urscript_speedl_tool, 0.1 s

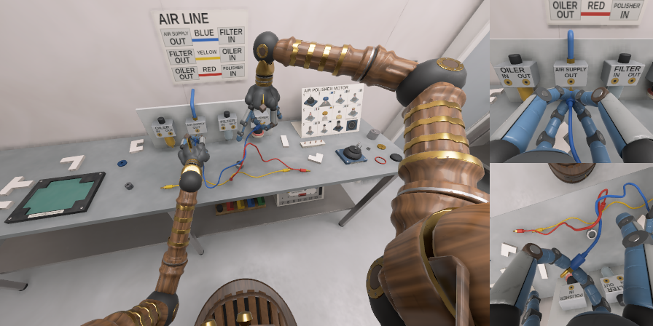R 66 404 593, 0 100 0, -65 0 76, 11, tips 0 -15 161, 116 0 177, 1 15 161, -126 0 173. L -241 513 636, -16 12 98, 69 -70 19, 11, tips 0 13 178, 16 0 179, 0 -17 178, -15 0 178. Base. Camera 670, 0 73 69, 100 0 0

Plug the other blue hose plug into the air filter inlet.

speedl(in_tool([0.035, 0.051, -0.006, 0.03, -0.08, -0.06]), a=5) # right
rq_move(255) # right
set_thumb([0.000, 0.000, 0.000]) # right
set_index([0.000, 0.000, 0.000]) # right
set_middle([0.000, 0.000, 0.000]) # right
set_ring([0.000, 0.000, 0.000]) # right
speedl(in_tool([-0.028, -0.035, 0.043, 0.00, 0.00, 0.00]), a=5) # left
rq_move(255) # left
set_thumb([0.000, 0.000, 0.000]) # left
set_index([0.000, 0.000, 0.000]) # left
set_middle([0.000, 0.000, 0.000]) # left
set_ring([0.000, 0.000, 0.000]) # left
set_base([0.000, 0.000, 0.00])
